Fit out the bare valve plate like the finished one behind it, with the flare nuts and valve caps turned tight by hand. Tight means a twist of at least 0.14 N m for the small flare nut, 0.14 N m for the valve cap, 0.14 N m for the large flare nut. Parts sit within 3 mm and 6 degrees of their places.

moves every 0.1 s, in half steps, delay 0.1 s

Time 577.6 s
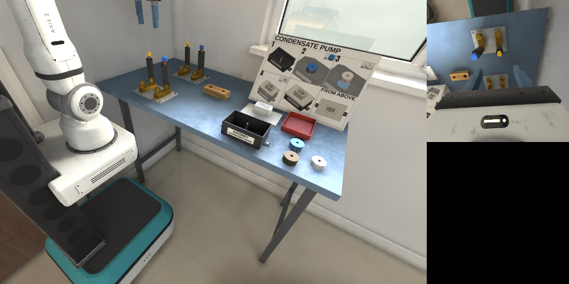C540 R439543467501600501418500557071e399483382

R505484502
hold
R500500500
hold
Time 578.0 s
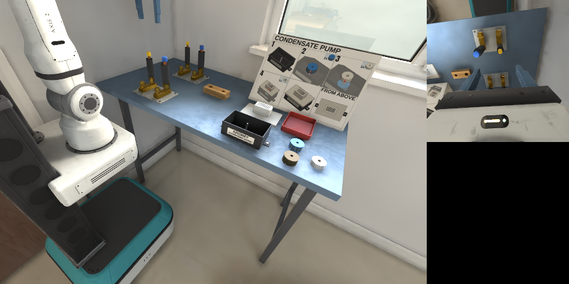C540 R440540467501600501418500557080e399483383

hold
hold
hold
hold
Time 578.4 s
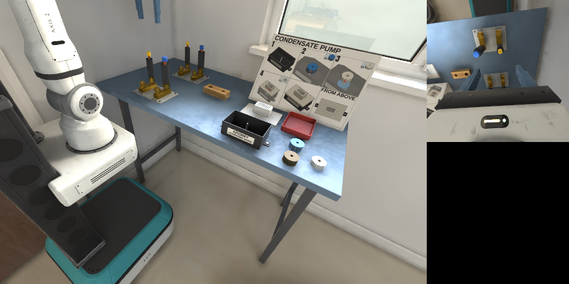C540 R440541467501600501418500557080e400483383

hold
hold
hold
hold
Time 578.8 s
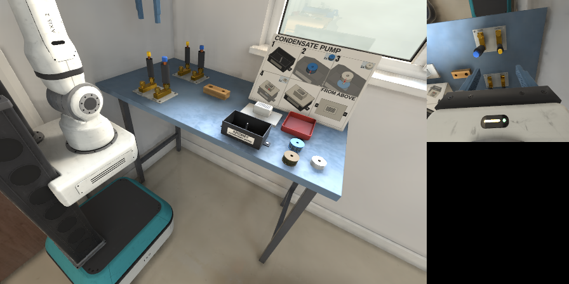C540 R440541467501600501418500557080e400483383

done
